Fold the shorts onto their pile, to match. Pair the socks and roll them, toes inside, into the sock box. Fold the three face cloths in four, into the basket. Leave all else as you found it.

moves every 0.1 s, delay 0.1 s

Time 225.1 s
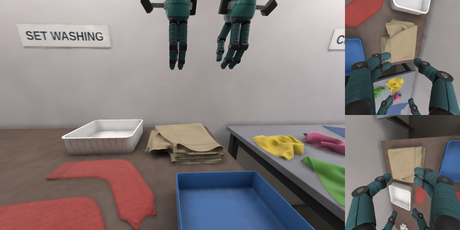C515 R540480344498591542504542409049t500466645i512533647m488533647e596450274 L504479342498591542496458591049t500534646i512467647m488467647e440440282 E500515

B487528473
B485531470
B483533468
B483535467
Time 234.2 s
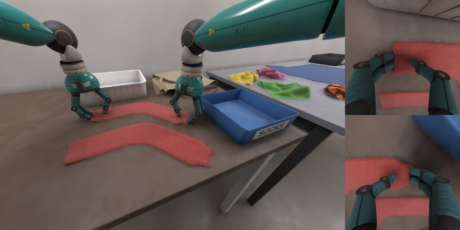C535 R513558335496600503584505447015t500486641i512518643m488518643e562484277 L431557343504600502591496542022t500518642i512479644m488479644e391473282 E508535

R498499502t500512497i500488498m500488498 L503501502t500484495i500514497m500514497
R497499501t500504501i500494500m500494500 L502500501t500492498i500509499m500509499
R498500501t500498504i500500502m500500502 L502500501t500497501
R498500502t500495505i500502503m500502503 L502500501t500500502i500502501m500502501
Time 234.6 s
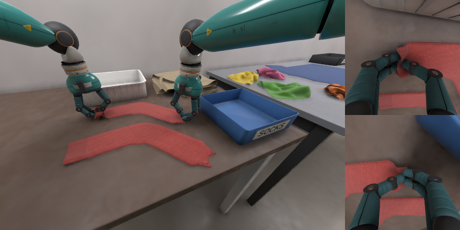C535 R512558336496600503584505447000t500495639i512508642m488508642e561484277 L432558343504600503591495542000t500506639i512490643m488490643e392473283 E508535

R498500502 L502500501t500501502i500501501m500501501
R498500501t500495503i500503502m500503502 L503500501t500502502i500500501m500500501
R498500501t500493503i500505502m500505502 L503501501t500503502i500500501m500499501
Rt500491503i500507502m500507502 Lt500504503i500499502m500498502
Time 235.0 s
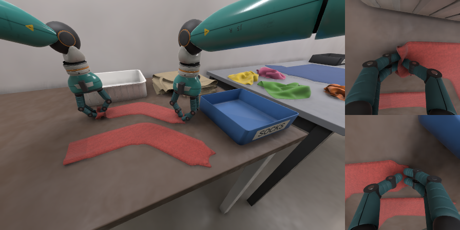C535 R511558337496600503584505447004t500489643i512511645m488511645e559484277 L433558344505600503591495542002t500508641i512489644m488489644e392473283 E508535

Rm500507502 Lt500505503i500498502
Ri500506502m500506502 Lm500498501
Rm500506501 Lm500498501
Rt500498500i500504501
Ri500504501m500505501 Lt500503502i500498501
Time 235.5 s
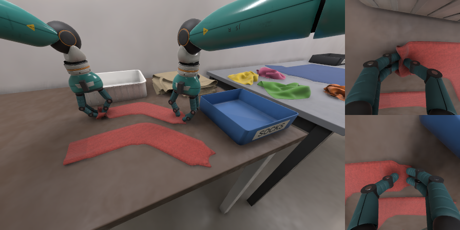C534 R511557337496600503584505447017t500482645i512516646m488517646e559484278 L433557344505600503591495542005t500511643i512489645m488488645e392473283 E508535

Rt500499500i500504501 Lm500498501
hold
Rt500498500i500506501m500506501 Lt500502501i500499501m500499501
R500498500499500499500i500507501m500506502 L501503501t500495498i500505499m500505499
R500495500498500497500t500496500i500509501m500509502 L503503501t500487494i500511496m500511496
R499495501i500506501m500506501 Lt500482491i500515494m500515494
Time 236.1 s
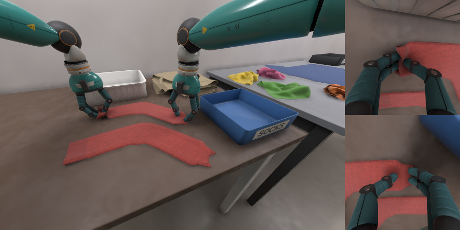C534 R511556337498600501584503447025t500480645i512522647m488523648e557483278 L434557344505600503591495542000t500507642i512491645m488491645e393473284 E508535

R499498502t500495500i500503500m500503499 Lt500484492i500513494m500513494
Ri500500499m500500499 Li500513494m500513494
R498500501t500495500i500501499m500501499 Lt500485492
R497500502t500496500i500502500
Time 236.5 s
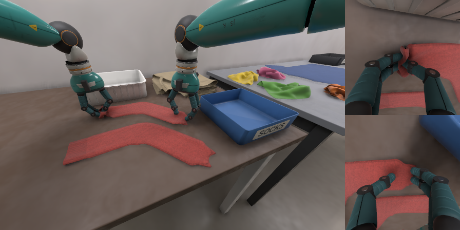C535 R511556337498600501584502446033t500475645i512525646m488525647e556482278 L434557344505600503591495542000t500506642i512492644m488492644e393473284 E508535

R497500502t500496500i500504500m500503500
R497500501t500496500i500504500m500504500
R498500501t500496500i500504500m500504500
R499500501t500495500i500504500m500505500
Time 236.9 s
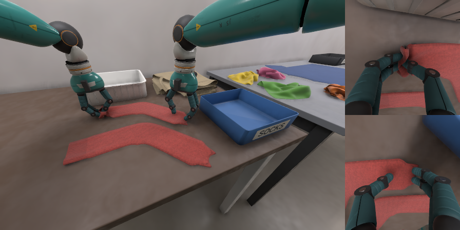C535 R509556338498600501584502446041t500470645i512529647m488529647e554482278 L434557344505600503591495542000t500506642i512492644m488492644e393473284 E508535

R499500501t500497500
Rm500502500
hold
R500502500
R500504500
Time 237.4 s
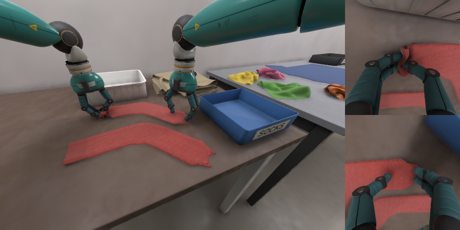C535 R509556338498600501584502446047t500467645i512531647m488532647e553482278 L434557344505600503591495542000t500506642i512492644m488492644e393473284 E508535

R500505500
R500506500
R500505500
R500505500
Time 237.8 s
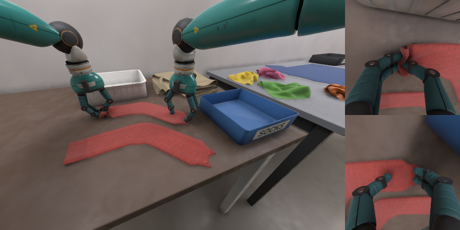C535 R509557338498600501584502447047t500467645i512531646m488532647e553483278 L434557344505600503591495542000t500506642i512492644m488492644e393473284 E508535

Ri500501500
hold
Rt500506499i500496500m500496500
R499505501t500512498i500492499m500492499
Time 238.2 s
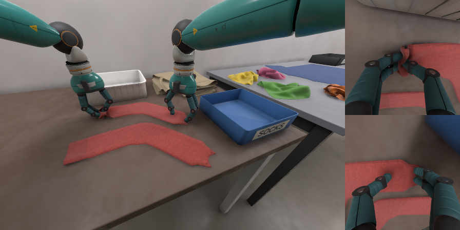C534 R509557338499600501584501447047t500467645i512531646m488532646e552483278 L434558344505600503591495542000t500506642i512492644m488492644e393473284 E508535

Rt500516496i500489498m500488498
Rt500515496i500487498m500487498
R499503501t500509498i500491499
R498502501t500503500i500496500m500496500
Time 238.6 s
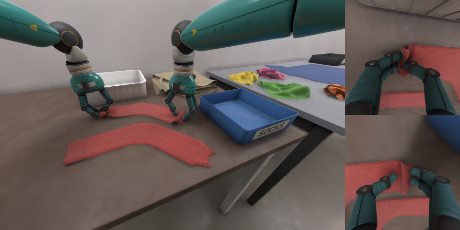C534 R509558338499600501584501446019t500483642i512520644m488520644e551483278 L434557344505600503591495542000t500506642i512492644m488492644e393473284 E508535

R497502502t500498501i500501501m500501501
R497502502t500493503i500504503m500504503
R497502502t500491503i500506503m500506503
R497502502t500494502
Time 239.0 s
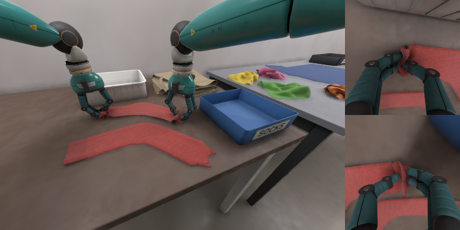C534 R508558339499600501584502447020t500481643i512519645m488519645e549483278 L434557344505600503591495542000t500506642i512492644m488492644e393473284 E508535

R497504502t500501501i500501501m500500501
R497504502t500508498i500496499m500496499
R497504501t500515495i500490497m500490497
R497504501t500521491i500484495m500484495
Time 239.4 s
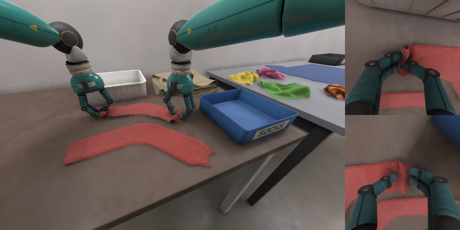C534 R507558340499600501584502446019t500482644i512519645m488519645e547483277 L434557344505600503591495542000t500506642i512492644m488492644e393473284 E508535

Ri500486496m500486496
R499501501500500500500t500511496m500490497
Rt500505499i500495499m500495499
Rt500501502i500498501m500498501
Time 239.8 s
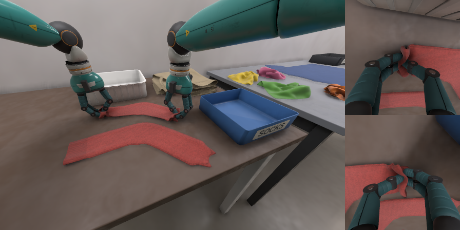C535 R506558340499600501584502447000t500494640i512509643m488509643e545483277 L434557344505600503591495542000t500506642i512492644m488492644e393473284 E508535

Rt500498502i500500501m500500501
Rt500497502i500501501m500501501
Rt500499502i500499501m500499501
R500502501t500506498i500494499m500494499
R499502501t500514493i500488495m500488495
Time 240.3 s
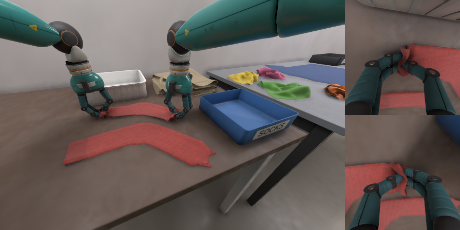C534 R506558340499600501584502447000t500493642i512510644m488510644e545483277 L434557344505600503591495542000t500506642i512492644m488492644e393473284 E508535

Rt500516492i500487495m500487495
Ri500487495m500487495
Rm500487495
hold
Rt500516492i500487494
Rm500487494
Rm500486494
Rt500516491i500486494 L499501500
R500499499 L500498500
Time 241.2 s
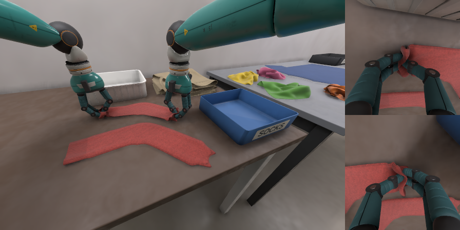C534 R506558340499600501585502447000t500495643i512508645m488508645e545483277 L434557344505600503591495542000t500506642i512492644m488492644e393473284 E508535

R501494499 L500493500499500501500
R501486499 L500485499499500502500
R501479497499499499500 L501479497499500502500
R501476496 L501478496
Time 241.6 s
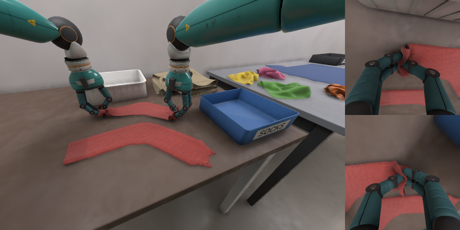C535 R506553339499600501585501447000t500494643i512508645m488508645e548480278 L434553343503600502591497542000t500506642i512492644m488492644e392470283 E508535

R500477495 L501479496499500501500
R501480495 L501481495499500502500
R501483495 L502484494499500502500
R501488494 L502488494
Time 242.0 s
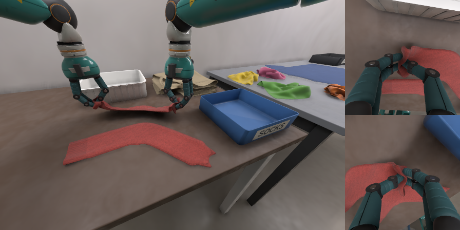C535 R506544337500600501585501447000t500494643i512508645m488508645e554475279 L435544341500600501591499542000t500506642i512492645m488492644e391465283 E508535

R501492493 L502492493
R501494492 L502493491
R501493491 L503493489
R501494489 L503494488
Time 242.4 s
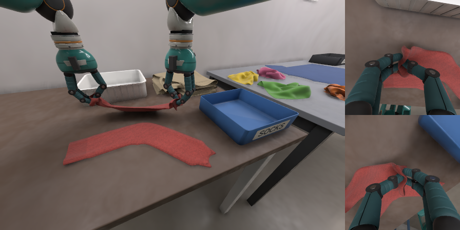C535 R507540334500600500585501447000t500494643i512508645m488508645e558474279 L436540338500600501591500542000t500506642i512492645m488492644e389463281 E508535

R502495487 L503495487499500500500
R502496486 L503495486
R503495486 L504496485
R502496487 L504497485
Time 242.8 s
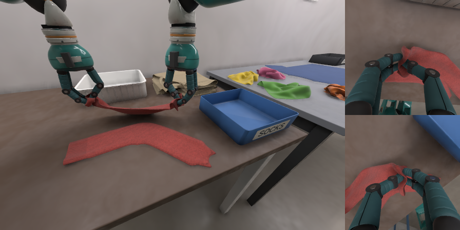C535 R507538329500600501585501447000t500494643i512508645m488508645e565473279 L437537332500600500591500542000t500506642i512492645m488492644e386461279 E508535

R502498487 L503497485
R502499486 L503498485
R502499486 L504500485
R502501487 L504502485
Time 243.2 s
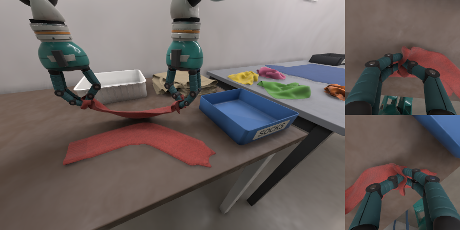C535 R508537323500600500585501447000t500494643i512508645m488508645e569472278 L439536326500600500591500542000t500506642i512492645m488492644e384460277 E508535

R502504486499499500500 L504504484
R502507485 L504507483
R502509484 L504509483
R502510484 L504510484e497499497
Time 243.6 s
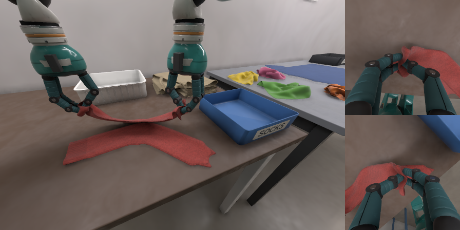C535 R509539317500600500585500448000t500494643i512508645m488508645e573474277 L440539319500600500591500542000t500506642i512492645m488492644e382460275 E508535

R502509486 L503510485
R502508490500499500500 L503507489
R501506493 L502506492
R500503497
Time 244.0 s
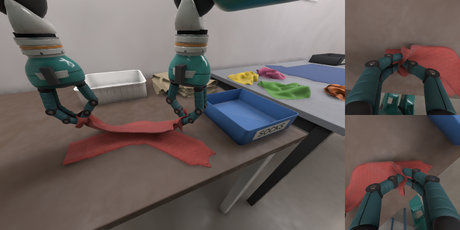C535 R510542311500600500586500449000t500494643i512508645m488508645e576476276 L441542313500600500591500542000t500506642i512492645m488492644e381461274 E508535

L500501499
hold
hold
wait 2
R500502498 L501502498
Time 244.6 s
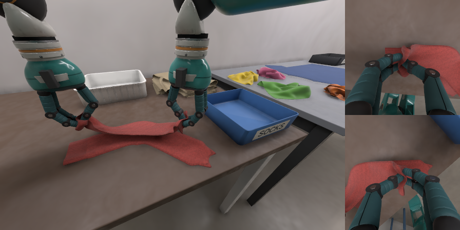C535 R510543311500600500586500449000t500494643i512508645m488508645e576476276 L442543312500600500591500542000t500506642i512492645m488492644e381461274 E508535

R501505496 L501505495
R501510493 L502509492
R501512491 L502512491
R501512491 L502513491
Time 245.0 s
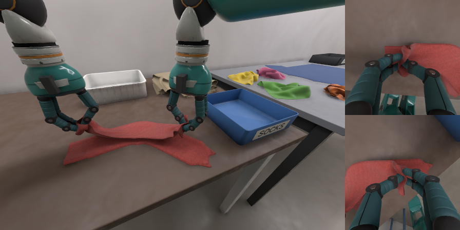C535 R510546308500600500586500449000t500494643i512508645m488508645e577478276 L442546310500600500591500542000t500506642i512492645m488492644e381463274 E508535

R502512493 L502512491
R501511494 L502511493
R501511495 L501510495
R500510496 L501509495
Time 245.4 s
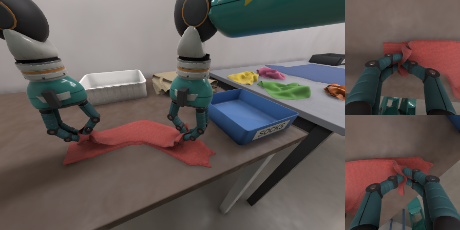C535 R510551306500600500586500449000t500494643i512508645m488508645e578481275 L443551307500600500591500542000t500506642i512492645m488492644e381465274 E508535

R500510496 L501509496
R500509496 L501508496
R501508497 L501507497
R501506498 L501506498
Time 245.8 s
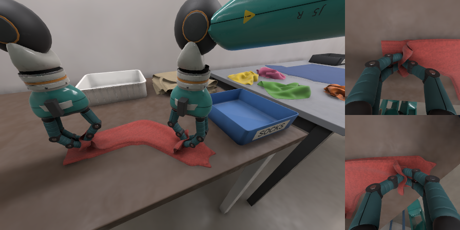C535 R511555304500600500586500449000t500494643i512508645m488508645e578483274 L443555305500600500591500542000t500506642i512492645m488492644e381467274 E508535

R500504499 L500504499
hold
hold
hold
Rt500514492i500488494m500487494 Lt500487493i500512495m500511495
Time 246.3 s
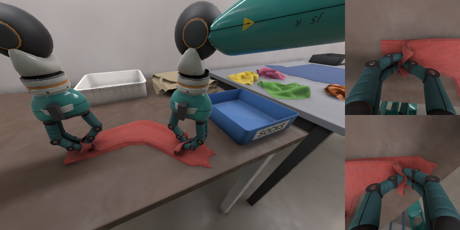C535 R511556304500600500586500449000t500494643i512508645m488508645e578483274 L443556305500600500591500542000t500506642i512492645m488492644e382468275 E508535

Rt500505498i500495498m500495498 Lt500496498i500505498m500504498
R501500499t500494502i500503501m500503501 Lt500506502i500497501m500497501
Rt500491503i500506502m500506502 Lt500509503i500494502m500494502
R500501500t500490503i500507502m500507502 Lt500510503i500493502m500493502
Ri500505501m500505501 Lm500495502
R500500500t500497500i500502500m500502500 Lt500502501i500498501m500498501
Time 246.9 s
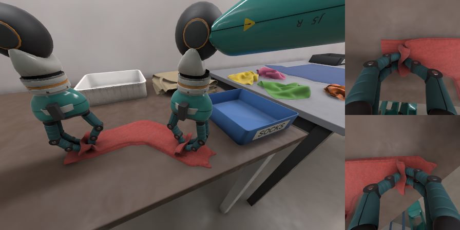C535 R511556304500600500586500449012t500485646i512514647m488514647e578484274 L443556305500600500591500542012t500516645i512486647m488486646e382468275 E508535

hold
Rt500501500 L500500499i500501500
R501500500 L499500499
R502500499t500498500i500502500m500502500 L498500499t500502500i500498500m500498500
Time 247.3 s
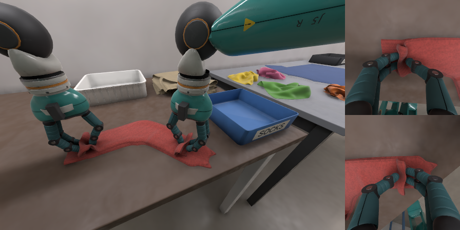C535 R511556304500600500586500449012t500485646i512514647m488514647e579483274 L443556304500600500591500542013t500515646i512486647m488486647e381467274 E508535

R502500498 L498501499
R503500498t500495500i500505500m500505500 L498501498t500505500i500495500m500495500
R503501499 L497500498
R503501499t500495500i500506500m500506500 L497500498t500505500i500495500m500494500
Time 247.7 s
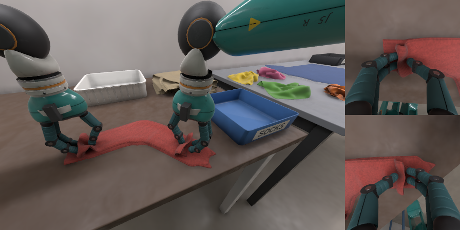C535 R512556303500600500586500449020t500481646i512518647m488518647e580483274 L442556304500600500591500542020t500519646i512482647m488482647e381467274 E508535

R503501498t500496500i500504500m500504500 L497500499
R503500498t500494500i500506500m500506500 L496500499t500505500i500494500m500494500
R503500498i500504500m500504500 L496500498t500504500m500496500
R504500498t500494500i500506500m500506500 L496500498t500506500i500494500m500495500
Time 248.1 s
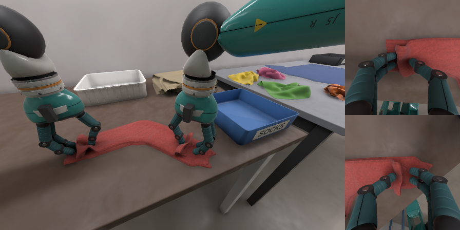C535 R513556302500600500586500449031t500475646i512524647m488524647e581483273 L441556303500600500591500542031t500524646i512477647m488476647e379467272 E508535

R504501498t500496500i500504500m500504500 L496501498
R503501498t500495500i500506500m500506500 L497501499t500506500i500494500m500494500
R503500498i500504500m500504500 L497500499
R503500498t500495500i500506500m500506500 L497500499t500505500i500494500m500494500
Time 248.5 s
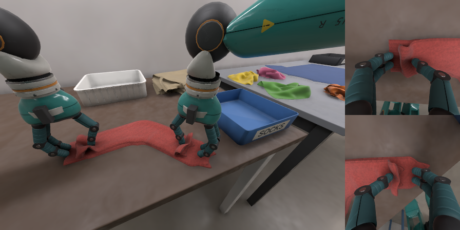C535 R515557301500600500586500449042t500470646i512529647m488529647e583483273 L439556303500600500591500542043t500530646i512471647m488471647e379466271 E508535

R503500498t500496500i500504500m500504500 L498500498t500504500
Rt500494500i500505500m500505500 L498500499t500506500i500495500m500495500
R502500499i500504500m500504500 L498500499t500504500
R502498499 L498498499
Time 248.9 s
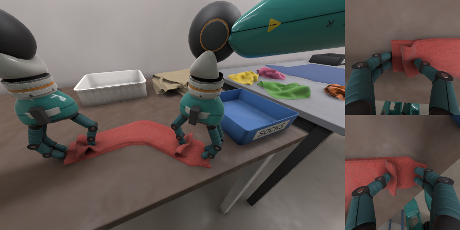C535 R516557301500600500586500449053t500464646i512534647m488534647e584483272 L438556302500600500591500542053t500536646i512466647m488466647e378466271 E508535

R501493499 L499493499
R500487500 L500487500
R501483500 L499483500
R501483500 L499483500
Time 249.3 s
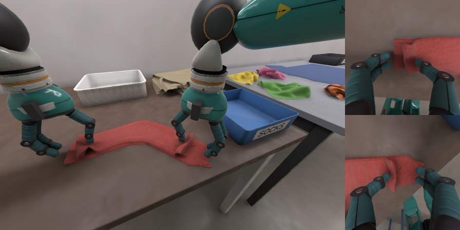C535 R516552300500600500586500449055t500463646i512536647m488536647e585481272 L438551302500600500591500542055t500537646i512465647m488465647e377463269 E508535

R501486499 L500486500
R500491499 L500491500
R500496500
hold
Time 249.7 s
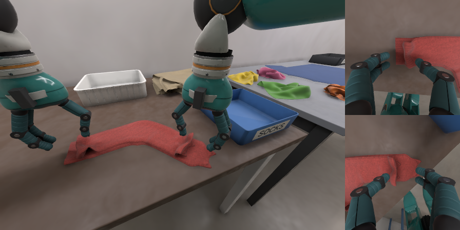C535 R516548300500600500586500449055t500463646i512536647m488536647e586478273 L437547302500600500591500542055t500537646i512465647m488465647e376461269 E508535

hold
R504493500 L502497501500504500500t500501500i500499500m500499500
R508484500 L504493501500509500500i500498500m500498500
R514475500 L507488501500511501500
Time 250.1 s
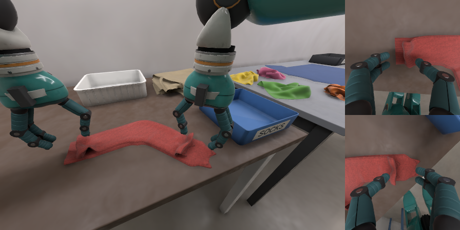C535 R518544300500600500586500449055t500463646i512536647m488536647e588476272 L438546302500600500593500536056t500537646i512464647m488464647e376461269 E508535

R519469499 L510486501500511501500t500502500e506492507
R522466499 L514484502500511501500
R523467499500500499500 L515484502500511501500i500499500m500499500
R525470499500499499500 L516487502500511501500
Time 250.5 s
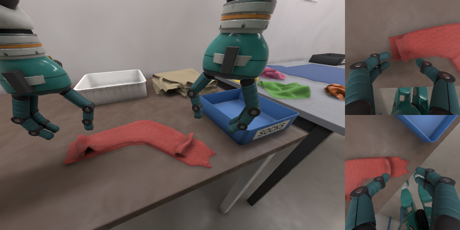C535 R527530300500600500586500449055t500463646i512536647m488536647e596468269 L444539303498600501598502520058t500539646i512463647m488463647e380458272 E508535

R527474498500497500500 L518491501500510501500t500502500i500498500m500498500
R531476497500497500500 L522496501500510501500
R535475497499498500500 L526500501500511501500t500502500i500497500m500497500
R538474497499498499500 L533503501500511501500
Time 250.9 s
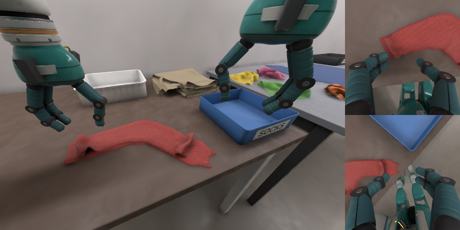C535 R540519298500600500588501452055t500463646i512536647m488536647e606461262 L453537303497600501600503504062t500540646i512461647m488461647e386459279 E508535

R540474497500497499500 L539504500500511501500t500502500i500497500m500497500
R542475496500497500500 L545506499500510500500t500502500
R543476495500497500500 L549506499500510500500t500503500i500497500m500497500e543509525
R543477495500497500500 L552507499501511501500e548508524
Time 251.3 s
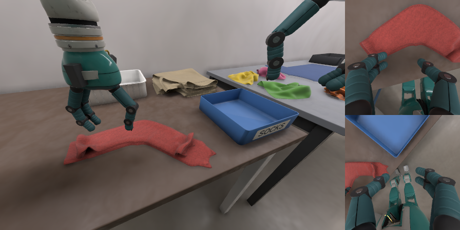C535 R558508296500600500590500456055t500463646i512536647m488536647e618455251 L472539302496600501599504489066t500542646i512459647m488459647e402464289 E508535

R542477496500497499500 L554507499501511501500t500503500i500497500m500497500e551509521
R541479496499498499500 L553508498500511501500m500498500
R539480497500498500500 L552507498500511500500t500502500i500498500m500498500
R535483497500497500500 L548506498500510500500
